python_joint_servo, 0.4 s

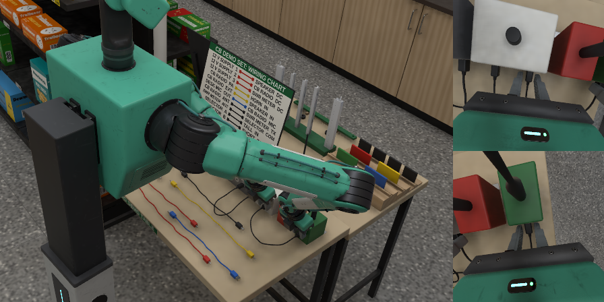R joints 70 45 -124 97 -145 43 -89, 538 -293 51, 34 -2 -94, -7 -100 -1, 25. L joints 60 -3 -109 69 -137 63 -91, 549 -123 52, 35 -2 -94, -7 -100 0, 25. Torso joints 859. Base. Camera -578 -962 1335, 58 54 -60, 71 -70 7
right.servo_j([1.226, 0.787, -2.156, 1.690, -2.524, 0.755, -1.550])
right.gripper.move(0.025)
left.servo_j([1.041, -0.050, -1.900, 1.203, -2.399, 1.095, -1.595])
left.gripper.move(0.025)
torso.move(0.859)
base.move(0.000, 0.000, 0.000)

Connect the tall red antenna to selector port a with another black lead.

right.servo_j([1.269, 0.831, -2.149, 1.778, -2.506, 0.811, -1.548])
left.servo_j([1.081, -0.020, -1.884, 1.302, -2.384, 1.159, -1.557])
